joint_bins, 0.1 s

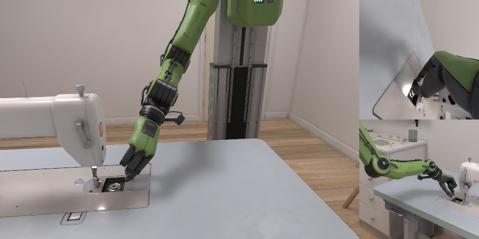R joints 11 28 71 -40 -10, 549 -474 786, 7 -56 -83, 100 7 4, 4, tips 15 33 124, 16 59 125, 7 43 74, -10 41 65. Torso joints 752. Camera 1034 -390 1102, -93 8 -35, 9 100 -1

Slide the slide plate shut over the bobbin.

126 126 131 127 126 0 128 130 128 128 125 128 128 128 128 128 128 128 128
